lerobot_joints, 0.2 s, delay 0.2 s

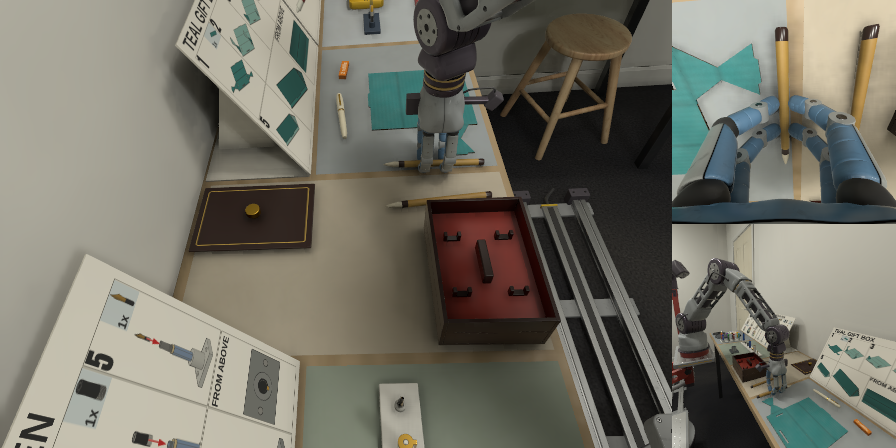R joints 64 45 89 0 45 -151, 577 -561 16, 0 0 -100, 4 100 0, 9, tips 18 -12 147, 18 13 147, -18 13 147, -18 -12 147. Torso joints 355. Base. Camera 703 7 566, 6 -62 -78, -100 0 -8
{"j1.pos": 63.8, "j2.pos": 45.5, "j3.pos": 89.4, "j4.pos": -0.2, "j5.pos": 45.0, "j6.pos": -151.4, "grip.pos": 7, "thumb_x.pos": 18.4, "thumb_y.pos": -12.2, "thumb_z.pos": 146.9, "index_x.pos": 18.4, "index_y.pos": 12.8, "index_z.pos": 147.2, "middle_x.pos": -18.4, "middle_y.pos": 12.7, "middle_z.pos": 147.4, "ring_x.pos": -18.4, "ring_y.pos": -12.0, "ring_z.pos": 147.4, "t1.pos": 355.0, "forward.pos": 0.0, "left.pos": 0.0, "turn_left.pos": 0.0}

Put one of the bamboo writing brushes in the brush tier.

{"j1.pos": 63.7, "j2.pos": 45.3, "j3.pos": 89.4, "j4.pos": -0.3, "j5.pos": 45.3, "j6.pos": -151.3, "grip.pos": 0, "thumb_x.pos": 18.4, "thumb_y.pos": -11.1, "thumb_z.pos": 146.3, "index_x.pos": 18.4, "index_y.pos": 9.8, "index_z.pos": 145.0, "middle_x.pos": -18.4, "middle_y.pos": 9.9, "middle_z.pos": 145.1, "ring_x.pos": -18.4, "ring_y.pos": -9.2, "ring_z.pos": 145.1, "t1.pos": 355.0, "forward.pos": 0.0, "left.pos": -0.2, "turn_left.pos": 0.0}
